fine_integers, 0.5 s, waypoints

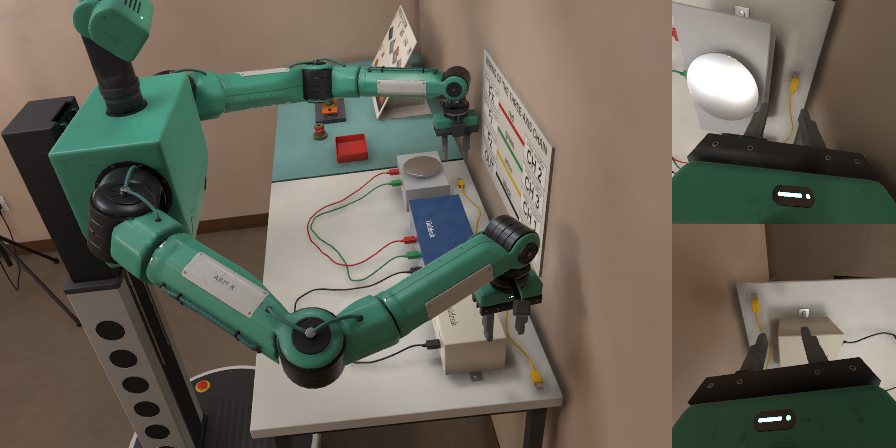R 720 -324 131, -1 0 -100, -99 -14 0, 50. L 767 353 115, -1 -1 -100, 100 -1 -1, 45. Base. Camera 472 -1113 983, -3 81 -58, 99 -4 -12
71979,-32410,13060,23722,-20577,-88,4973,76699,35311,11544,22338,22077,-182,4472,0,0,0

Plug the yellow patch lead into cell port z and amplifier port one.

75953,-34389,11662,22174,-22251,1,4973,77470,36955,4973,22259,22206,-7,4472,5,3,1
